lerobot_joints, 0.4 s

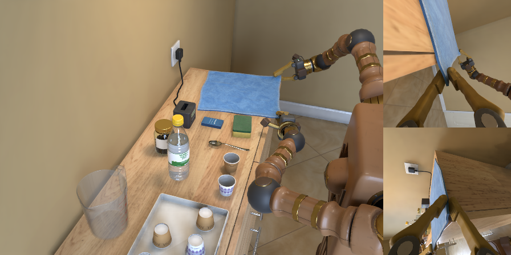R joints 149 65 -47 67 67 -77 -39, 390 -673 11, 88 38 -30, -31 -5 -95, 2. L joints 73 -17 81 85 -2 33 -12, 335 -374 6, 30 -93 -21, 3 -21 98, 2. Torso joints 208. Camera 297 794 789, 25 -76 -60, -95 -32 0
{"right_j1.pos": 149.2, "right_j2.pos": 65.1, "right_j3.pos": -47.1, "right_j4.pos": 66.8, "right_j5.pos": 67.1, "right_j6.pos": -76.7, "right_j7.pos": -38.9, "right_grip.pos": 2, "left_j1.pos": 73.4, "left_j2.pos": -17.5, "left_j3.pos": 81.1, "left_j4.pos": 85.4, "left_j5.pos": -1.6, "left_j6.pos": 33.2, "left_j7.pos": -12.3, "left_grip.pos": 2, "t1.pos": 208.3}

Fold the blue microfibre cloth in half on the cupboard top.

{"right_j1.pos": 149.2, "right_j2.pos": 65.1, "right_j3.pos": -47.1, "right_j4.pos": 66.8, "right_j5.pos": 67.1, "right_j6.pos": -76.7, "right_j7.pos": -38.9, "right_grip.pos": 4, "left_j1.pos": 73.4, "left_j2.pos": -17.5, "left_j3.pos": 81.1, "left_j4.pos": 85.4, "left_j5.pos": -1.5, "left_j6.pos": 33.2, "left_j7.pos": -12.3, "left_grip.pos": 1, "t1.pos": 208.3}
